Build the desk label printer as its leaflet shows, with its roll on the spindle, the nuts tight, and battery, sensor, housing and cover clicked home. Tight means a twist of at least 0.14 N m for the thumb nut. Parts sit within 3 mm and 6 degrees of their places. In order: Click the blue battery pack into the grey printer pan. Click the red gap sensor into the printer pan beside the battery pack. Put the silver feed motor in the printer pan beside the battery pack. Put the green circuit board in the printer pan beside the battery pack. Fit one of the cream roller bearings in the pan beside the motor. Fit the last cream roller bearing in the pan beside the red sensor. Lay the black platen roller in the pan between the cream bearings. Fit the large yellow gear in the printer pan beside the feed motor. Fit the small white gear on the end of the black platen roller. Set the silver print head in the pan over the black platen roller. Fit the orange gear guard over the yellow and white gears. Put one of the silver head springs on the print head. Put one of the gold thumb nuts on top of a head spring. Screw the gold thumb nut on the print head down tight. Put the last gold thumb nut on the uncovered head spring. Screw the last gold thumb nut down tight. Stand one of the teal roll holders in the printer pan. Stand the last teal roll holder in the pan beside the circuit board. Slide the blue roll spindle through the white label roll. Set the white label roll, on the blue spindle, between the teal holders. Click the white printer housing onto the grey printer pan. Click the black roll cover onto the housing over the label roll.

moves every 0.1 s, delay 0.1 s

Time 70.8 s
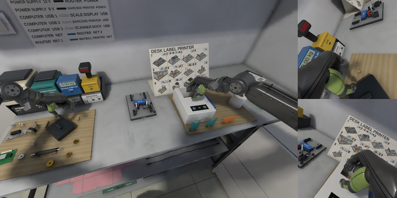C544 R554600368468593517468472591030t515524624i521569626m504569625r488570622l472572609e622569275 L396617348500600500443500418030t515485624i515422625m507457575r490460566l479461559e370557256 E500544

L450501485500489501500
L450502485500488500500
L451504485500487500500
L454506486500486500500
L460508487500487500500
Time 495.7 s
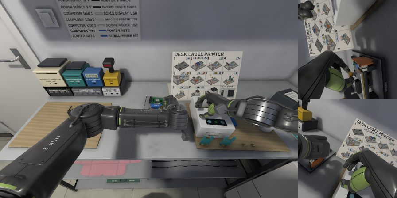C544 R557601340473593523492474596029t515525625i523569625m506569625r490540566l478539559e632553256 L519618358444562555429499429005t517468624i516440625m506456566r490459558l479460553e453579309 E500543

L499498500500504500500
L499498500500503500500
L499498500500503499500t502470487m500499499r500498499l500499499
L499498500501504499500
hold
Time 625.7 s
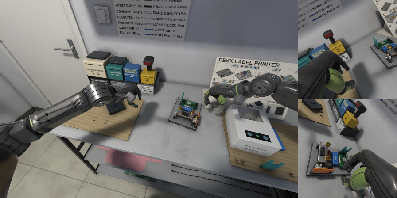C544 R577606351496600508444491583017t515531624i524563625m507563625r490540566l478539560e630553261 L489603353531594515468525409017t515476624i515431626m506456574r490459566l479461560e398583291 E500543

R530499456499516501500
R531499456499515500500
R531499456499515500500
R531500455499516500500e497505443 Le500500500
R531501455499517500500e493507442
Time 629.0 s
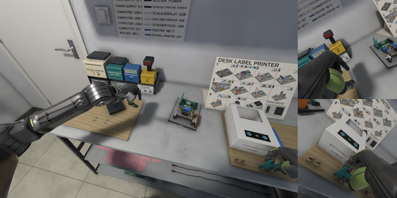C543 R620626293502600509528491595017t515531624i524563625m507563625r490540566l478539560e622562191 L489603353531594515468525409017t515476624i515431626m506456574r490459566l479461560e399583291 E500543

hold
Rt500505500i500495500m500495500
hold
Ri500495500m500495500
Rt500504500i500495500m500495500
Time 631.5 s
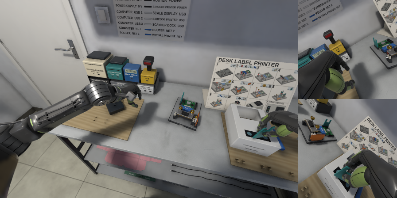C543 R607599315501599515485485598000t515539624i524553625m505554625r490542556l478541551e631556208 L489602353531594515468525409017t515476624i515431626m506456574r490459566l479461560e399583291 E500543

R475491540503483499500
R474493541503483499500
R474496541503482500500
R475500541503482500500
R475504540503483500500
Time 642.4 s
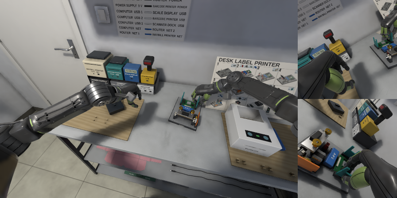C544 R571624376494600507412491547007t514535624i524557625m506558625r490543556l478542550e609564291 L489602353531594515468525409017t515476624i515431626m506456574r490459566l479461560e399583291 E500543

R500497499t501500500r500498506l500499504
R500495499r500499504l501498504
R500492498r500499506l501499505
R500485498r500499505
R500477499l500500503
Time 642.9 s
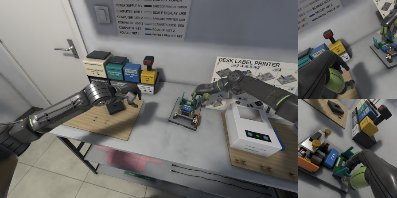C544 R571622376494600507412491547010t515534624i524559625m506560625r490541561l479539556e610564291 L489602353531594515468525409017t515476624i515431626m506456574r490459566l479461560e399583290 E500543

R499471500
R499469499500501500500r500500501l500500501
R501472498500504500500
R503477496499507500500l501500501
R505484494499510500500e510487490
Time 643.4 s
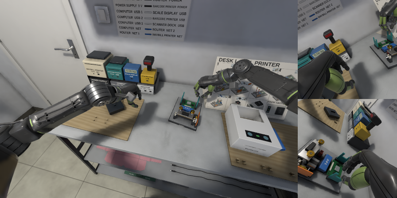C544 R571609376494600507413491548010t515534624i524559625m506560625r490540565l478539559e612558289 L489602353531594515468525409017t515476624i515431626m506456574r490459566l479461560e399583290 E500543

R508489492499513501500
R511494490499516501500
R512497490499518500500t500492500i500508500m500508500
R513497489499519500500t500487500i500513500m500513500
R514497488499519500500
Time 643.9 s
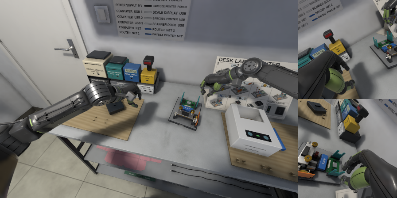C544 R577603372495600507430492570013t515533624i524561625m506561625r490540566l479539559e619552281 L489602353531594515468525409017t515476624i515431626m506456574r490459566l479461560e399583291 E500543

R515497487499519501500
R515498486498519501500
R516497486498519501500
R518497485499519500500e509493482
R518498484499519500500
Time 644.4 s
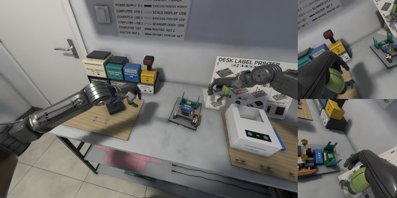C544 R586602365495600506459493591036t515521624i524572625m506573625r490540566l479539559e626550270 L489602353531594515468525409017t515476624i515431626m506456574r490459566l479461560e399583291 E500543

R518497484499519501500
R519497484499519501500
R520497484499519501500
R520497483499518501500
R520497483500518501500
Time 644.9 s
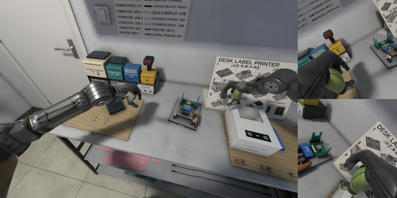C544 R597602357495600505495494600036t515521624i524572625m506573625r490540566l479539559e631549259 L489602353531594515468525409017t515476624i515431626m506456574r490459566l479461560e399583291 E500543

R521497483500519501500
R521498482499519501500
R521498482499519501500
R521498482500519501500
R521499482500518501500
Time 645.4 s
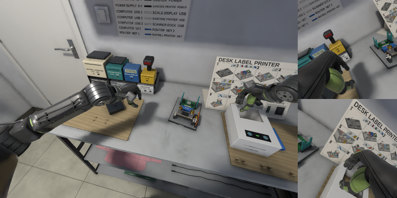C544 R609602348495600506530496595036t515521624i524572625m506573625r490540566l479539559e633551250 L489602353531594515468525409017t515476624i515431626m506456574r490459566l479461560e398583291 E500543

R521499482500518501500
R521499483500519501500
R521500483500519501500
R520501482500518501500
R520502482500518501500
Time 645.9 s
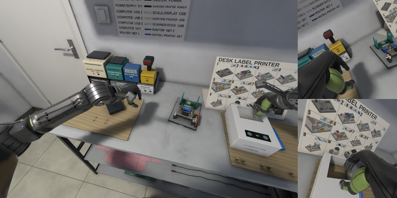C544 R621602339494599509562497578036t515521624i524572625m506573625r490540566l479539559e635553242 L489602353531594515468525409017t515476624i515431626m506456574r490459566l479461560e398583291 E500543

R520502483500519501500
R520502484501519501500
R519503484501518501500
R518504484501518501500
R517504485501519501500
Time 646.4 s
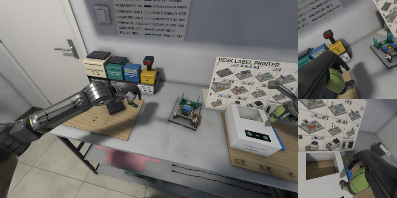C544 R632604331495599512584498555036t515521624i524572625m506573625r490540566l479539559e635554236 L489602353531594515468525409017t515476624i515431626m506456574r490459566l479461560e398583291 E500543

R517505485501519501500
R516506485501519500500
R515507486500519500500
R514509487501518500500
R513510488501518500500
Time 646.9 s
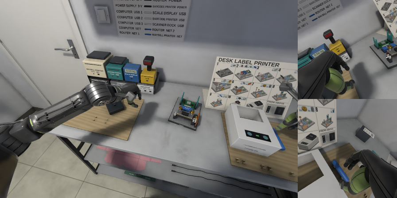C544 R643608323498599515598500518036t515521624i524572625m506573625r490540566l479539559e635555235 L489602353531594515468525409017t515476624i515431626m506456574r490459566l479461560e398583291 E500543

R513512488501519500500
R511514490501518501500
R509516491501516500500
R506518492501513500500
R504519495501509500500
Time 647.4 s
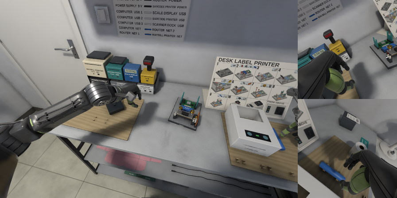C544 R649615318501599517599501486036t515521624i524572625m506573625r490540566l479539559e635555238 L489602353531594515468525409017t515476624i515431626m506456574r490459566l479461560e398583291 E500543

R502517497501505500500
R500512498
R500508498500501500500
hold
R499500499
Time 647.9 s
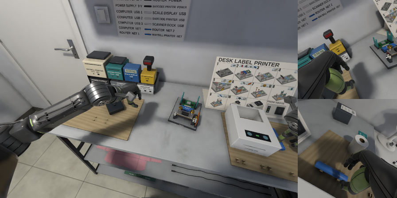C544 R651625316503598518597502475036t515521624i524572625m506573625r490540566l479539559e635555240 L489602353531594515468525409017t515476624i515431626m506456574r490459566l479461560e398583291 E500543

hold
hold
R498502499
R498507499
R499512499500500499500
R499514499
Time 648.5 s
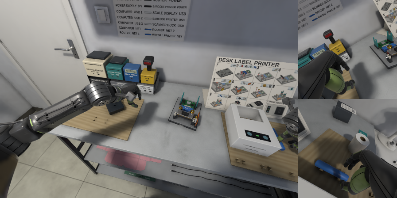C544 R651627316503598518597502474036t515521624i524572625m506573625r490540566l479539559e635555241 L489602353531594515468525409017t515476624i515431626m506456574r490459566l479461560e398583291 E500543

R499511499
R499506498
hold
hold
Rt500505500i500496500m500495500
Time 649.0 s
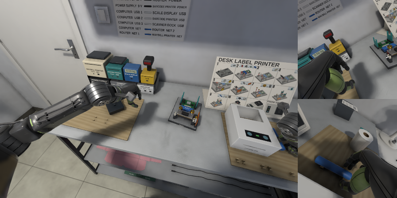C544 R651633316504598518597501474036t515521624i524572625m506573625r490540566l479539559e634556243 L489602353531594515468525409017t515476624i515431626m506456574r490459566l479461560e398583291 E500543

hold
Ri500496500m500495500
Rt500504500m500495500
Ri500501500m500495500
Rt500499500i500501500m500495500
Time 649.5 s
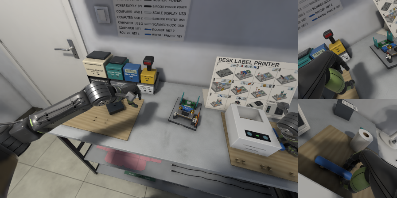C544 R651633316504598518597501474027t515526624i524569625m506567626r490540566l479539559e634556243 L489602353531594515468525409017t515476624i515431626m506456574r490459566l479461560e398583291 E500543

hold
Rt501510498i499494499m500495498r500500499l500500499
Rt502522494i499488497m500490495r500500497l500500498
Rt503530490i498485496m500486493l501500497
Rt504525491m499488494r500500497
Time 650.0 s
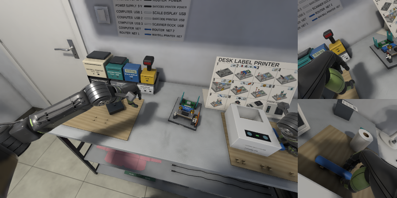C544 R651633316504598518597501474020t514530623i523567625m506563625r490540565l479539559e634556243 L489602353531594515468525409017t515476624i515431626m506456574r490459566l479461560e398583291 E500543

Rt504524491i499489497m499483493r500500497l501501497 E498500
Rt504523491 E486498
Rm499483492r500500497l500500498 E462495
Rr500500497l500500498 E431490
E401486
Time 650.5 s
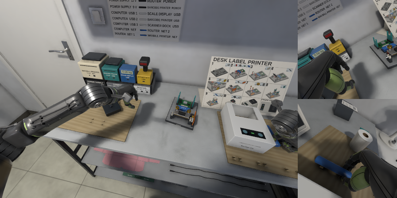C543 R648632320503598518597501477016t514533623i523564625m507564626r490540561l479540555e634556247 L485602353530594516470525408017t515476624i515431626m506456574r490459566l479461560e397583288 E498543

E375482
Rr500501498l500501498 E356479
E346478
E345478
Rm499483492r499501499l500501499 E354479
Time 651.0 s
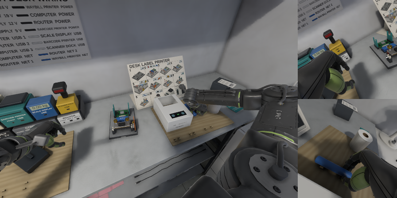C538 R556635393491598516589501545015t514533623i523564625m506564626r490541557l479540552e592558327 L410605313513594532536525410017t515476624i515431626m506456574r490459566l479461560e384585207 E458537

E372481
E398485
Rr500502499l500501500 E430490
hold
hold
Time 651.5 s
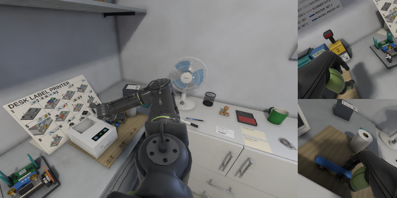C532 R443637391483598507543501590015t514533623i523564625m505564626r490542556l478541551e512560361 L377607238491594533584525452017t515476624i515431626m506456574r490459566l479461560e422587138 E420532

hold
hold
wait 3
E503500
E520503
E547507
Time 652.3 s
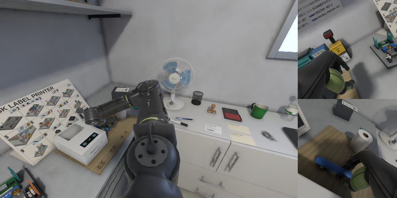C532 R435637387483598506538501593015t514533623i523564625m505564626r490543556l478542551e505560362 L377607231489594532586525456017t515476624i515431626m506456574r490459566l479461560e427587134 E417532

E578511
E608516
E631519
E648521
E655522
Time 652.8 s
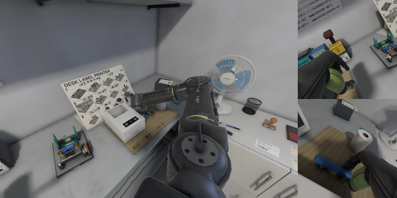C535 R495636401486598512568501573015t514533623i523564625m505564626r490543556l478542551e551559353 L386606274501594534566525429017t515476624i515431626m506456574r490459566l479461560e399586166 E438535

E653522
E641521
E621518
E593514
E560508
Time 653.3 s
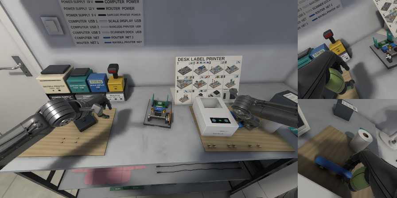C542 R630633345500598518600501495015t514533623i523564625m505564626r490543556l478542551e629557270 L463603347527594521487525404017t515476624i515431626m506456574r490459566l479461560e388583268 E488542

hold
hold
hold
hold
Rm500482491
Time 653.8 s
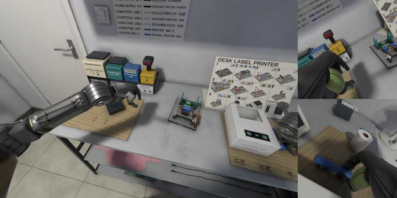C543 R651632316504598518597501474015t514533623i523564625m506564626r490543556l478542551e635556243 L489602353531594515468525409017t515476624i515431626m506456574r490459566l479461560e399583291 E500543

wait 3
R499499500
R499496500
R498491500
R498483500t503519493i498492497m499484492
R499476499t501515495i499494498m499487494
R499472499
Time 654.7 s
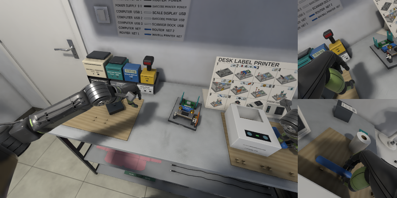C544 R651628316504598518597501474016t515532623i523563624m507563625r490543556l478542551e635556242 L488602353531594515468525409017t515476624i515431626m506456574r490459566l479461560e398583291 E500543

R499470499m499488495
R498466499500498500500
R495462499500495500500
R492459499500490500500
R488458498500485500500
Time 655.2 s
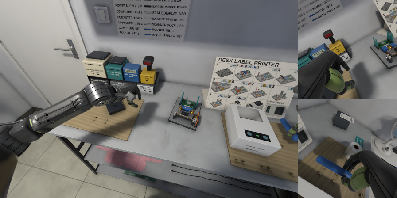C544 R649609316503598518598501480016t515531624i523563624m506562625r490543556l478542551e635554237 L488602353531594515468525409017t515476624i515431626m506456574r490459566l479461560e398583291 E500543

R485461497500483500500i499495499
R482466496500482500500t500517494
R480472497500481500500t500520493i499493498m499487494
R479477497500481500500t500517494i500494498m499489495e498504487
R477481497500481501500e499505487
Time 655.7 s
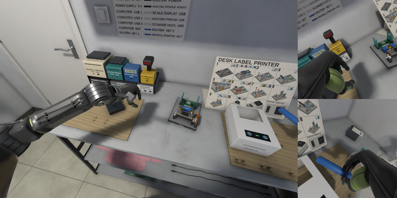C544 R640591314497598518599500514016t515532624i523563625m506562625r490543556l478542551e635555228 L488602353531594515468525409017t515476624i515431626m506456574r490459566l479461560e398583291 E500543

R476484496500481501500i499495499e499504488
R475487496500481500500e498505491
R474491496500481500500
R474493496501481500500
R474495495500482501500
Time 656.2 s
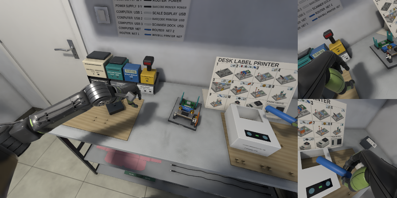C544 R627585313491598516588500548016t515532623i523564625m506562625r490543556l478542551e634557223 L488603353531594515468525409017t515476624i515431626m506456574r490459566l479461560e398583291 E500543

R474497496500482501500
R474499497500481500500t499516494i500494498
R476500498500481500500
R478502500500481501500
R480503502501481501500t500518494m500488495
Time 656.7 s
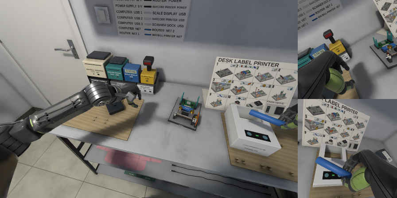C544 R613585311487598511565500576016t514531623i523563625m506562625r490543556l478542551e633558218 L488603353531594515468525409017t515476624i515431626m506456574r490459566l479461560e398583291 E500543

R481503502501481500500t500517495i499496499m500489495
R481504501500481500500
R481504500500481500500
R480504499500481500500e500504499
R479505496500481501500
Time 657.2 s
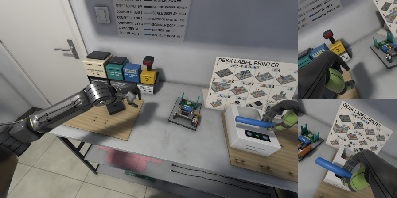C544 R604587312484598507537500593016t514531624i523563625m506562625r490543556l478542551e633559217 L489603353531594515468525409017t515476624i515431626m506456574r490459566l479461560e399583291 E500543

R478505493501482501500
R477506490501483500500
R480505490500486500500
R484503491500490501500
R490501494500494501500
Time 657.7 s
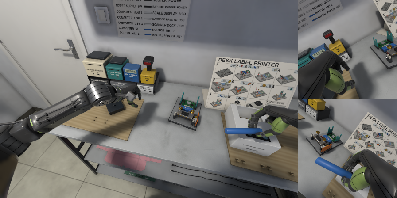C543 R592591308482598501503499600016t514531624i523563625m506562625r490543556l478542551e633560215 L489602353531594515468525409017t515476624i515431626m506456574r490459566l479461560e399583291 E500543

R496500497500498500500
R499499499
hold
hold
B500498496
B500492487
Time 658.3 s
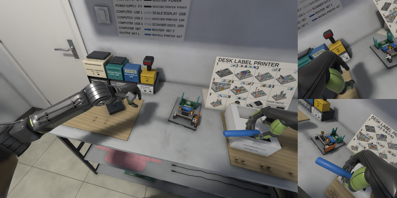C544 R591591307482598501500499600016t514531624i523563625m506562625r490543556l478542551e632560215 L489602353531594515468525409017t515476624i515431626m506456574r490459566l479461560e398583291 E500543

B500484474
B500476461
B500469450
B500464441
B499460434
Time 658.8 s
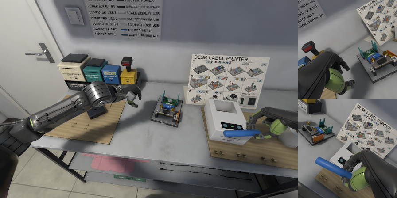C544 R591591307482598501500499600016t514531624i523563625m506562625r490543556l478542551e633560214 L489603353531594515468525409017t515476624i515431626m506456574r490459566l479461560e400583291 E500543

B499457429
B499455426
B499455426
B499456428
B499458432
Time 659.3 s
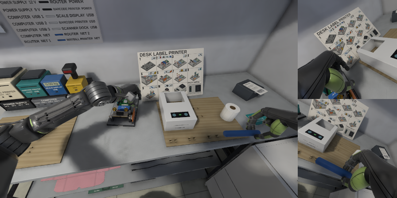C544 R591591307482598501500499600016t514531624i523563625m506562625r490543556l478542551e630560217 L489602353531594515468525409017t515476624i515431626m506456574r490459566l479461560e394583288 E500543

B499463439
B499468448
B500475458
B500482470
B500490483
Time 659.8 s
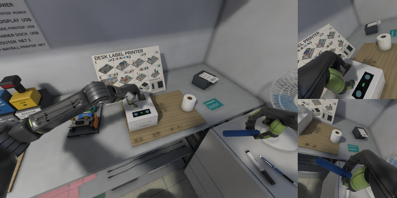C543 R590591307482598501500499600016t514531624i523563625m506562625r490543556l478542551e630560216 L488602353530594515468525409017t515476624i515431626m506456574r490459566l479461560e395583290 E500543

hold
hold
hold
hold
hold
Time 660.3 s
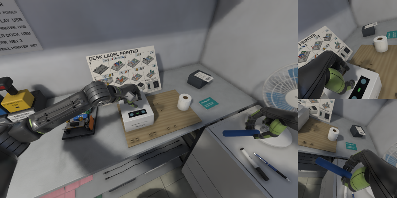C544 R591591307482598501500499600016t514531624i523563625m506562625r490543556l478542551e633560215 L488603353531594515468525409017t515476624i515431626m506456574r490459566l479461560e399583291 E500543

hold
hold
hold
L501497500500501502500
L504496501501503504500
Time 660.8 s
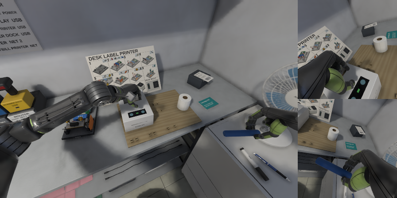C544 R591591307482598501500499600016t514531624i523563625m506562625r490543556l478542551e632560215 L489602353531594515468525409017t515476624i515431626m506456574r490459566l479461560e398583291 E500543

L509494502502505507500
L514492503502506510500t500505500i500494500
L519490505503507512500t500517500i500482500
L523490507504509514500t500528500i500472500
L525491508505510514500t500525500i500476500
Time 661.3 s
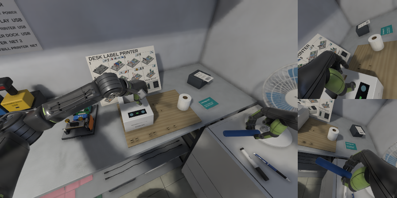C544 R591591307482598501500499600016t514531624i523563625m506562625r490543556l478542551e632560215 L496599356515597517453522414032t515485625i515420626m506456574r490459566l479461560e406578299 E500543

L527492508506510514500
L529493508507510514500
L530494509508510513500
L531496509508510513500
L531497509509510512500
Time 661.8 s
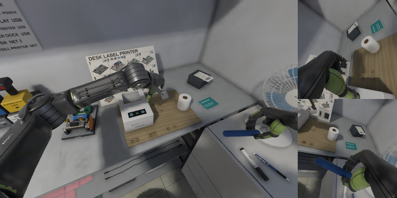C544 R591591307482598501500499600016t514531624i523563625m506562625r490543556l478542551e632560214 L511596362493596528433516428063t515506624i515401626m506456574r490459566l479461560e424570309 E500543

L531497509509510512500e532487508
L531499509510510511500e534486507
L532501509511511510500
L531502508511511510500
L529504508511511510500
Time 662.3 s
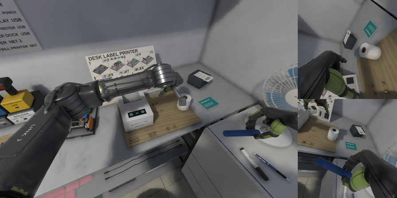C544 R591591307482598501500499600016t514531624i523563625m506562625r490543556l478542551e632560215 L528596368480586547417511445063t515506624i515401626m506456574r490459566l479461560e442563313 E500543

L528506508512511509500
L526508508512511508500
L525509507512511508500
L523512506512511507500
L521515506513511506500
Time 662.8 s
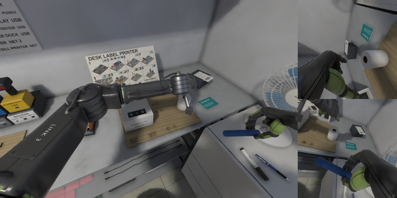C544 R590591307482598501500499600016t514531624i523563625m506562625r490543556l478542551e632560215 L544600374478569569406505466063t515506624i515401626m506456574r490459566l479461560e457563312 E500543

Rt500518494i500496499m499489496 L518518505513511506500
L515520504512511505500
L511520503511509504500e507521493
L508518502508507503500e507521493
L504513501505505502500
